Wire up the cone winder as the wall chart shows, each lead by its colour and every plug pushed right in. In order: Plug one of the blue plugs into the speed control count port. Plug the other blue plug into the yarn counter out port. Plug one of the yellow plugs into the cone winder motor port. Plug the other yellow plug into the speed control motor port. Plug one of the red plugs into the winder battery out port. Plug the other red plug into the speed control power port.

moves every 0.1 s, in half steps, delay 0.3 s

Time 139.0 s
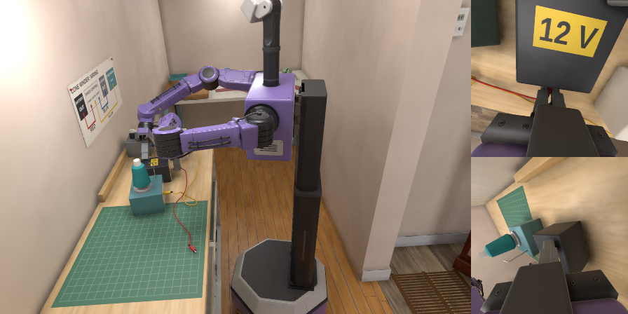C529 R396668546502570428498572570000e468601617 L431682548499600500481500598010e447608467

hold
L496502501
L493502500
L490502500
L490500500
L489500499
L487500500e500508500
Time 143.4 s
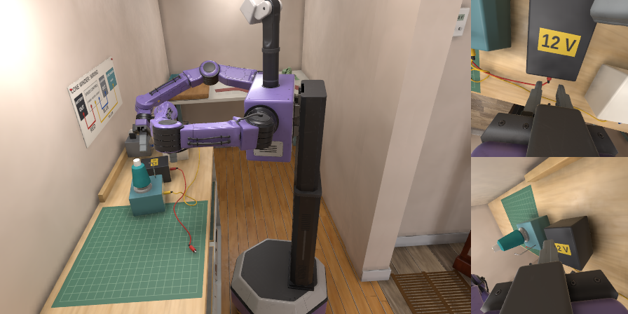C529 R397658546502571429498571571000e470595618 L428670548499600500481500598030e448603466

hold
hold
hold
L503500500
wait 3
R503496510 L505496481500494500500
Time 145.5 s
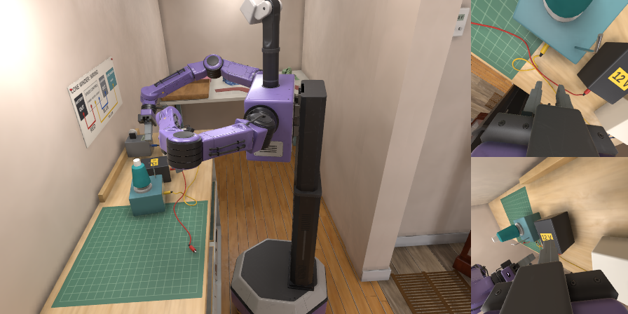C529 R399653565502571429498571571000e474591631 L438663515499600500440499580030e466600435

R510496565 L516504397499448498500
R510496565 L515504398499448498500
R510498565 L516506399499448498500
R512498569 L516506399497448500500
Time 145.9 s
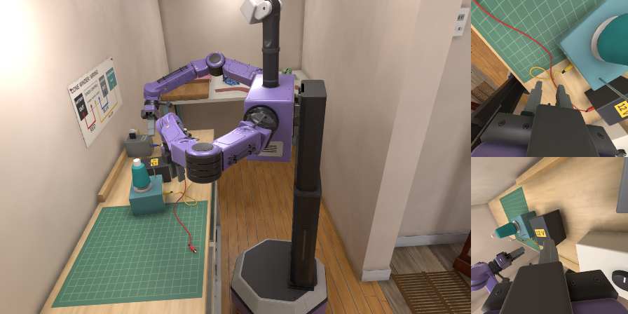C529 R400652574502571429498571571000e477590636 L441663498499600500422499562030e480603423

R513502573 L517508401497448500500
R514502577 L520506404497448500500
R515504582 L519508407499448498500
R517504585 L521508409499448498500
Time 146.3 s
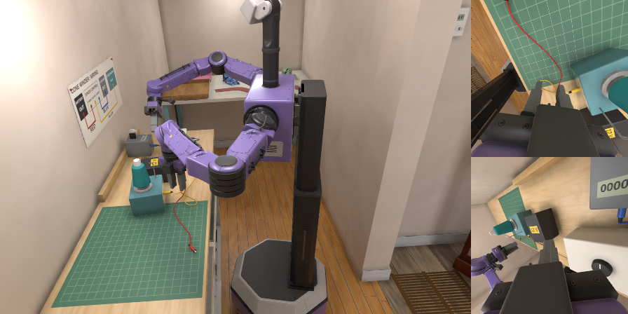C529 R402652584502571429498571571000e480590641 L443664483499600500408499539030e495609415

R519504587 L522508410499448498500
R519504587 L525510411499448498500e590520496
R518506582 L529510410499448498500e588500500
R517508575 L534512406497448500500e595486503
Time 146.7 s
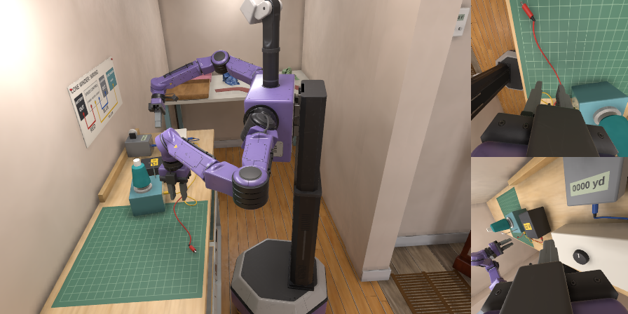C529 R404652596502570429498571570000e483590647 L446665469499600500401499513030e509616413

R517512568 L534514403497448500500e590476506
R515512562 L535518405497448500500e586476510
R513514553 L533524412500448500500e573462512
R510516543 L529530422500448500500e560448509
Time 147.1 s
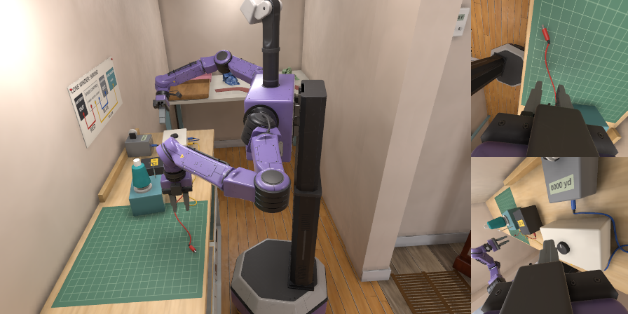C529 R406653609502570429498571570000e486591651 L450667456500600500401500486030e523618413

R506520528e503518510 L523536437500448500500e537414509
R503526518 L516542452497450500500e507386510
R502532509 L510550470497458500500e486382508
R501536504 L503554485498468501500e466400508
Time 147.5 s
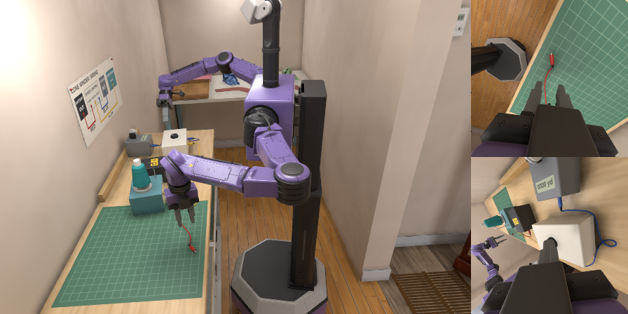C529 R408655617502571429498571571000e488593654 L455670442500600500408500460030e535613414

R498528501 L502544496e468432507
hold
hold
hold
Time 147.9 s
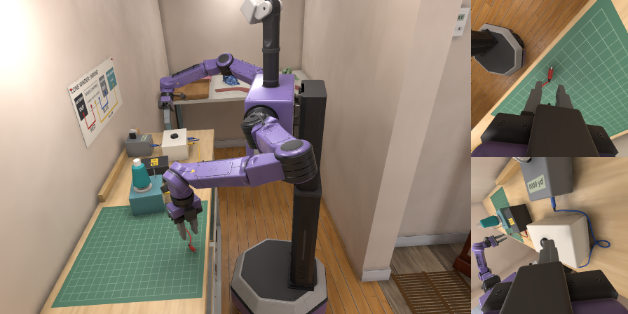C529 R409659620503571429498571571000e488596655 L457677436501600499421500439030e535597415

hold
hold
L500510500500500500497
L500522497500500500495
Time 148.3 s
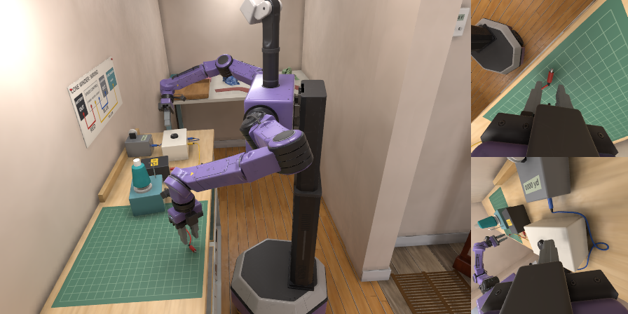C529 R408661620503571429498571571000e488597655 L457680436500600499423500436030e533593416

L502538496
L504550495
L504550495
L502544496
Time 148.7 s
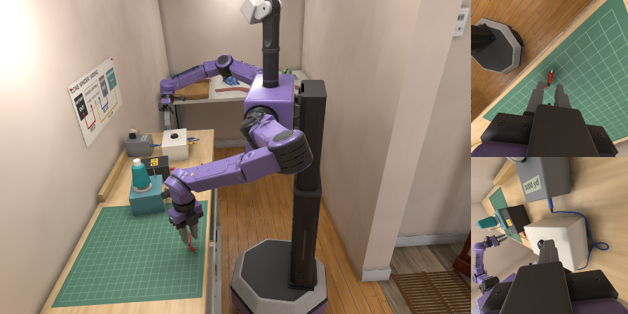C529 R408661620502571429498571571000e488597655 L457681436500600499423500436025e532593416

L502530499
hold
hold
hold
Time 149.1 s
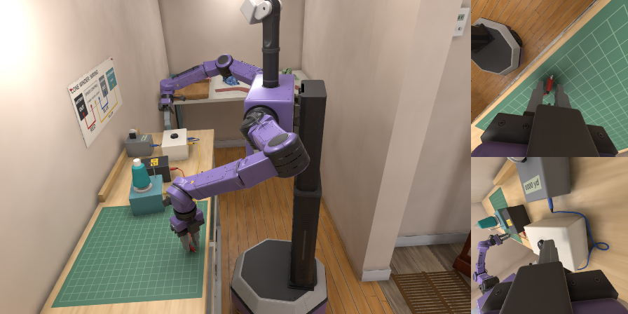C529 R408661619502571429498571571000e488597655 L458689435500600499423500436025e530594415

hold
L500502500500500500495
L500502500500500500475
hold
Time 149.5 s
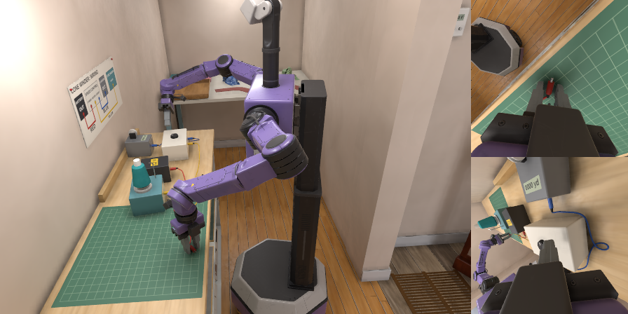C529 R408661620502571429498571571000e488597655 L458691435500600499423500436025e529595415

hold
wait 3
L500482500500504500500
R500502500 L500462503500508500500
L498440507500516500500
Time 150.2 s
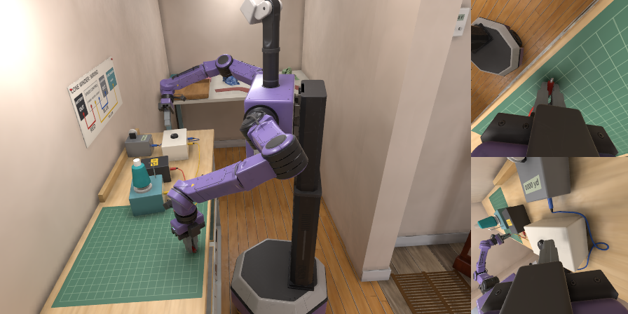C529 R408661620502571429498571571000e488597655 L458691435500600499423500436010e529595414

R501504502 L497430515500524500500
R501504502 L492430526500534500500
R501506502 L485436537500542500500
R500506500 L478444550502546499500
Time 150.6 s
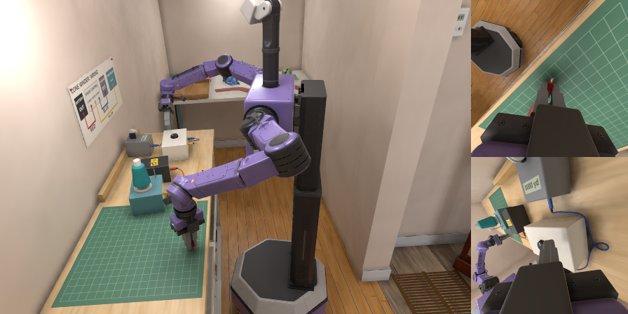C529 R408661619503571429498571571000e488597655 L458685436500600499420500440010e531594415

R500506500 L472450562502550499500
R500506500 L468454573502550499500
R500506500 L465458580500552500500
L465462582500550500500
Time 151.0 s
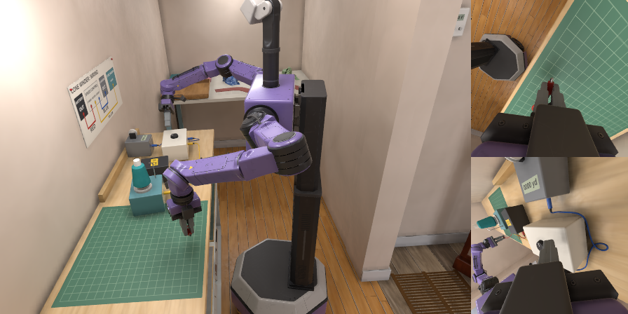C529 R409662620502571429498571571000e488597655 L455676441500600499409499458010e532594415

R500504500 L465468585500550500500
R500504500 L466474584500550500500
R500504500 L469480584500552500500
R500504500 L473482586500552500500
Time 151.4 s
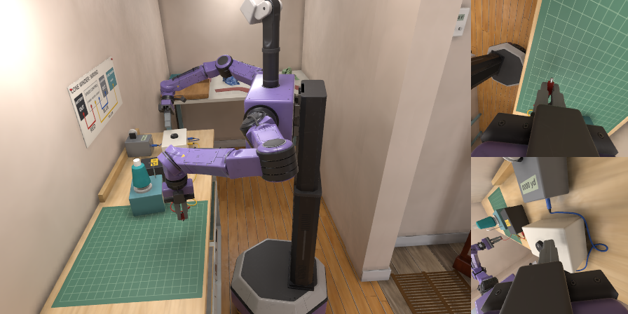C529 R409663620502571429498571571000e488598655 L450669453500600499401500483010e525597414

R500506500 L477484588500552500500
L481484593500550500500
R500506500 L483484596500550500500
L487486601500550500500
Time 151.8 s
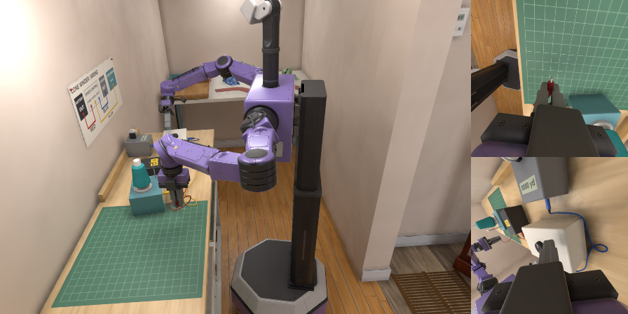C529 R408664620502571429498571571000e487598655 L446666466500600499401500510010e512602413

R500506500 L488488603501550502500
L492490607501550502500
R500506500 L494490608501550502500e399552550
L496492609500552500500
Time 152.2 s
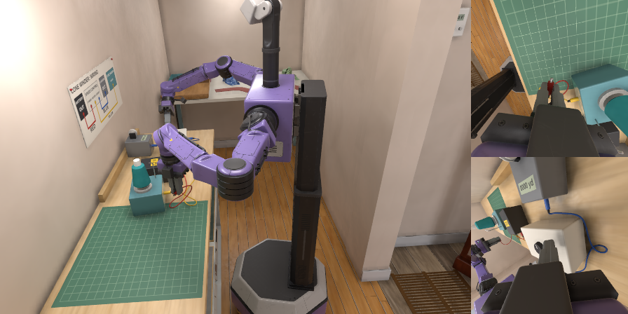C529 R408664620502571429498571571000e487598655 L443664480500600499407500536010e498610414

R500504500 L496492609500552500500
R500504500 L498496610500550500500
R500506500 L497496608500548500500
L500498608500544500500
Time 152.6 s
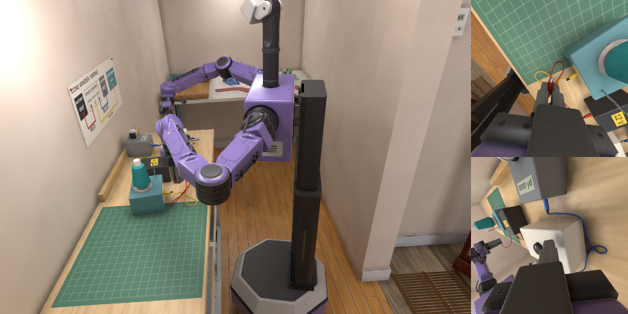C529 R408665620502571429498571571000e487599654 L442663496499600499419500559010e483617421

R500504500 L500500606501538502500
R500504500 L503502606503534500500
R500504500 L506504606503530500500
R500504500 L510506608502530499500e438494590
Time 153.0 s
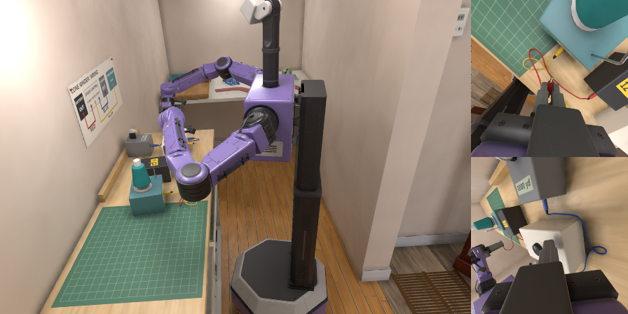C529 R408666620502571429498571571000e487599654 L442662513500600499436501577010e468622432

R500504500 L511506610500530500500e442496595
R500506500 L514508610501530502500e450502599
L514510610501530502500e457510601
R500504500 L516514609501530502500e465516602
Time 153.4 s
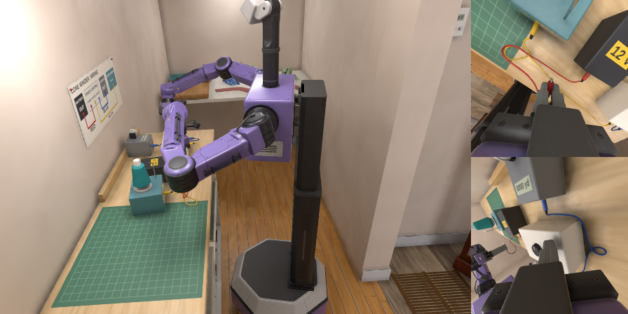C529 R408667620502571429498571571000e487599654 L442663529500600499450500587010e458624445

R500504500 L514516607503530500500e472518605
R500504500 L513518606503530500500e479520604
R500506500 L513518606502528499500e485522602
R502506499 L513522606500524500500e491522603
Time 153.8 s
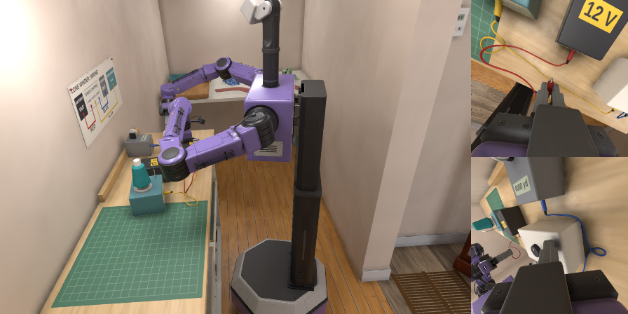C529 R408667620502571429498571571000e487600654 L444664545499600499464501593010e450624461

L513526606501520502500e498524602
R502508499 L514534607501514502500e505528602
R502510499 L513540606503512500500e513532599
R502512499 L509550597503510500500e519540591
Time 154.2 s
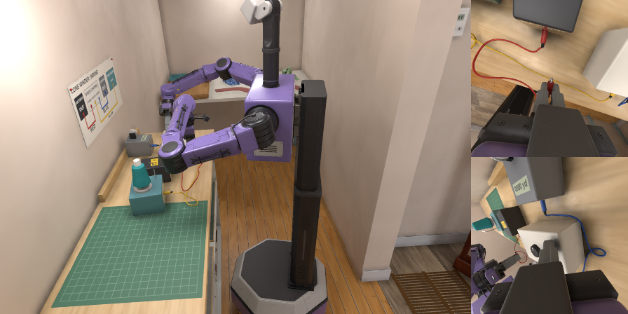C529 R408668620502571429498571570000e486600654 L446667561500600499478501598010e447627476

L502558584503508500500
R502514499 L496562564
L493558543
L493544523
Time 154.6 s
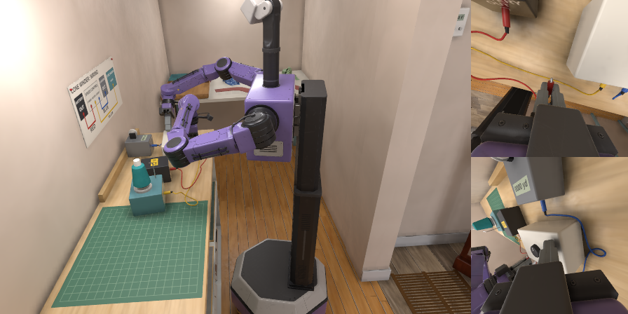C529 R408668620502570429498571570000e486600654 L448673577499600499485501599010e448631492

hold
hold
hold
hold
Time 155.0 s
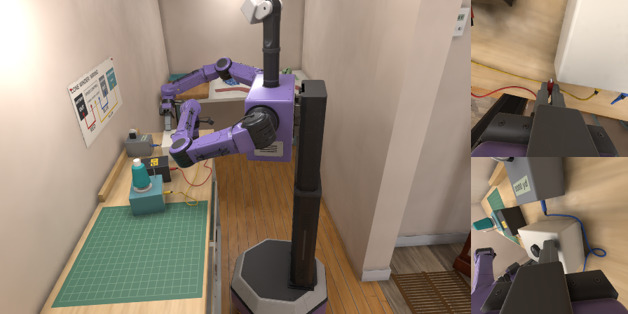C529 R408668620502570429498571570000e486600654 L447681584499600500486500599010e451635500

hold
hold
hold
hold
L497500502
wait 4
L495502509e506508511
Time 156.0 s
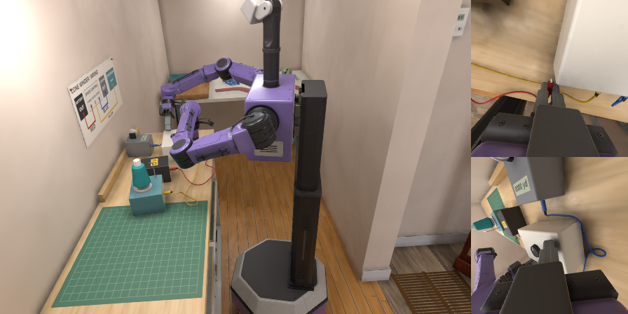C529 R408668620502570429498571570000e486601654 L447682584499600500486500599010e451636500

L492502519
L490502533
L486502541
L486502544
L486502538
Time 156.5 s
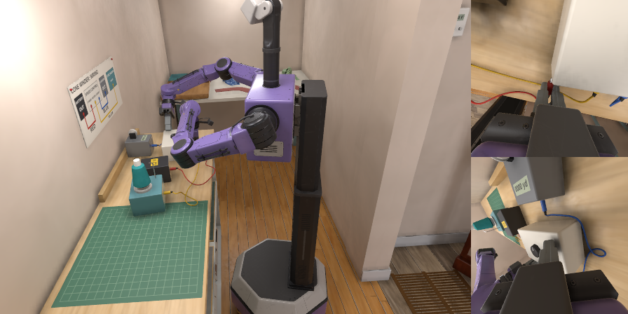C529 R408668620502570429498571570000e486601654 L447682585499600500486500599010e452637501

L489502526
hold
hold
hold
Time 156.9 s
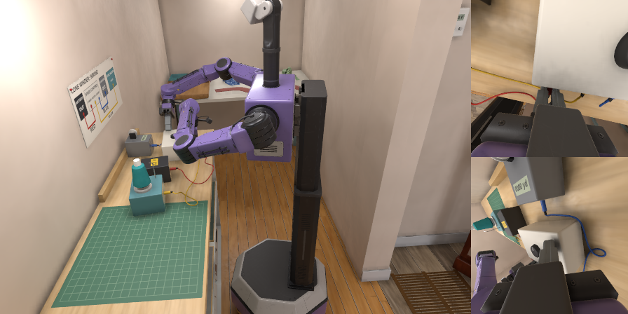C529 R408668620502570429498571570000e486600654 L445682591499600500486500599010e453636507

hold
L497500502
L494500502
L491500502
L490500503
L488500501e502504503
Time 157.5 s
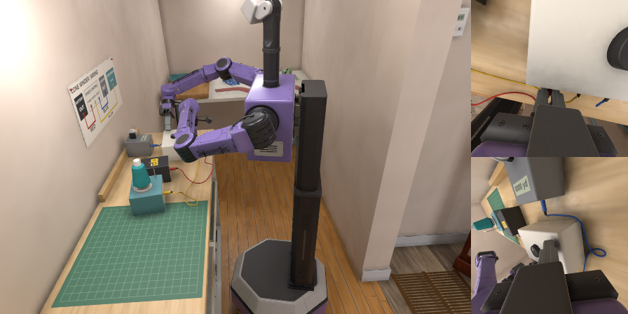C529 R408668620502570429498571570000e486600654 L444682592499600500486499599010e454635509

L488502501
L487502500
L487502500
L484502499
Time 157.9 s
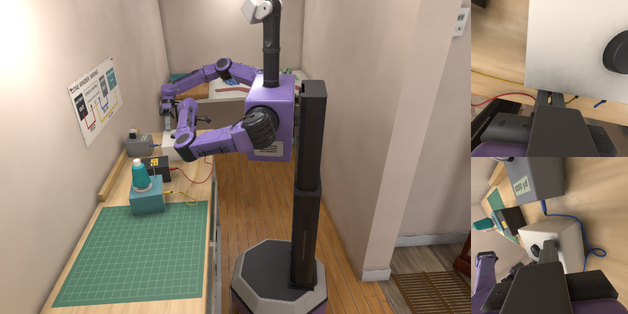C529 R408668620502570429498571570000e486600654 L443682593499600500486499599010e454635509

L482502499
L479502499
L476502498
L477502500
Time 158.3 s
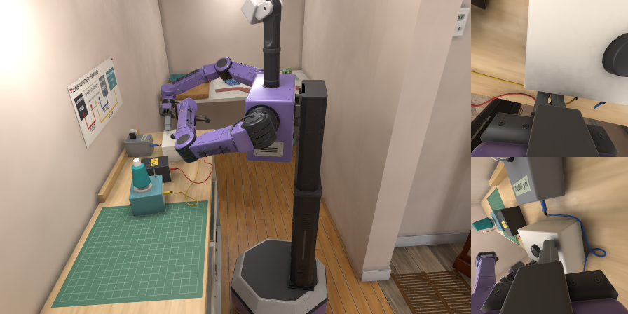C529 R408668620502570429498571570000e486601654 L443682593500600500486500599010e454636509

L480502500
L483502501
hold
hold
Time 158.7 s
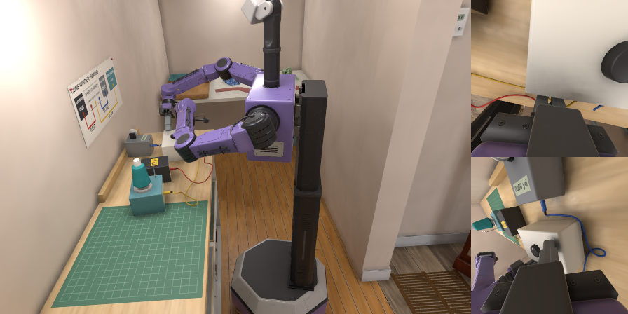C529 R408668620502570429498571570000e486601654 L441682592500600500486500599010e454635509

hold
L490502503
L494502502
L498502504
L501502504
hold
L501502504500502500500
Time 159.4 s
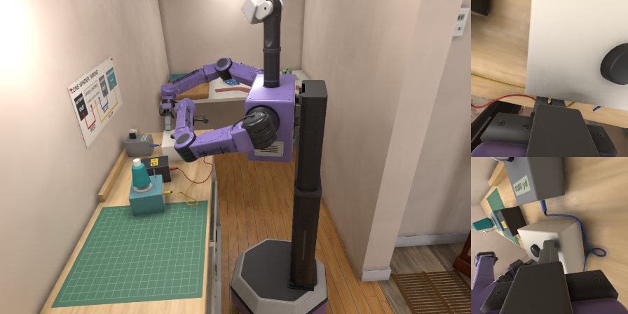C529 R408668620502570429498571570000e486601654 L441682592500600500486500599010e454635509

hold
hold
hold
L501502504502500499519
hold
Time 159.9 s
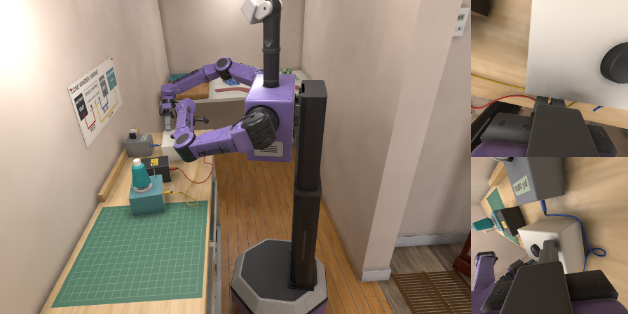C529 R408668620502570429498571570000e486600654 L441682592499600500486500599010e453635509

hold
hold
hold
hold
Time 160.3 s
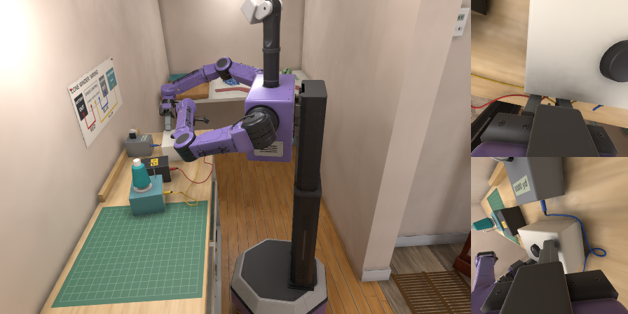C529 R408668620502570429498571570000e486600654 L441682592499600500486500599029e453635509

R502498499 L500490500e500500500
R502480499 L500478500500500500503e498494504
R502454499 L501462502e495484504
R503428500500500500514 L504448502e492474506
R504418502500500500512 L506440501e490466503
R509420505500500500516 L508436501500500500509e491466505
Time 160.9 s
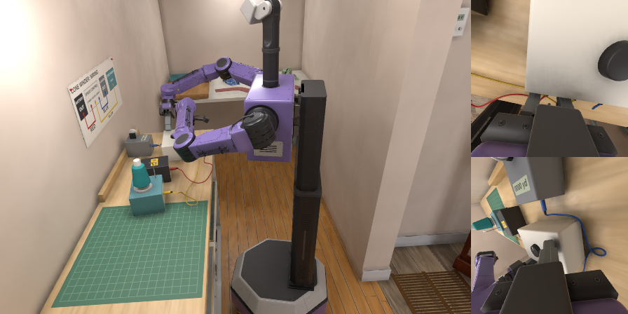C529 R408667620503570429498571570000e487600654 L441681592499600500486500599032e453635509

R517424512 L508438501
R527428522500500500531 L510440500499500498511
R542432531 L516440498
R556434540500498500540 L522440493500500500511e489462496
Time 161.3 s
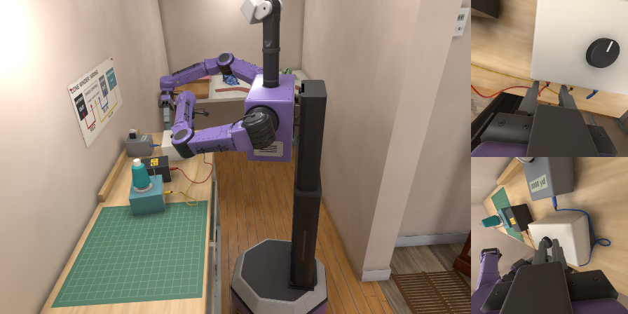C529 R409655620502571429498571571014e489595655 L442672593499600501486499599041e452631509

R568440549500498500516 L527440489e490464493
R577448554500498500514 L529444488500500500506e491468492
R574460554 L527452489
R565472548 L524462492
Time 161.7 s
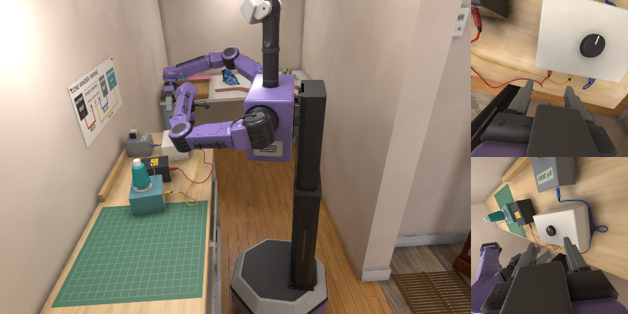C529 R415645625502571429498571571062e495589659 L444663592499600500486500599063e451625509

R544482532 L518476494
hold
hold
R504500502
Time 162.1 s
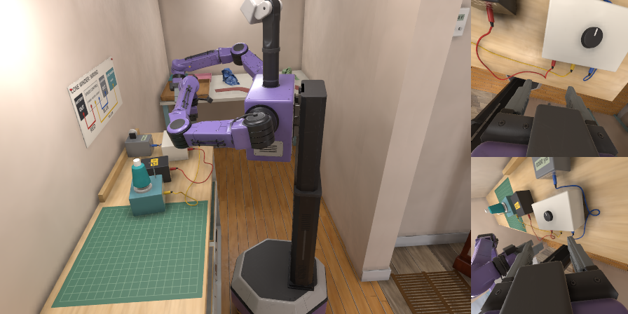C529 R426639633502571429498571571070e507586666 L448656591499600501486499599069e449620508

L499500498
R501500502
hold
hold
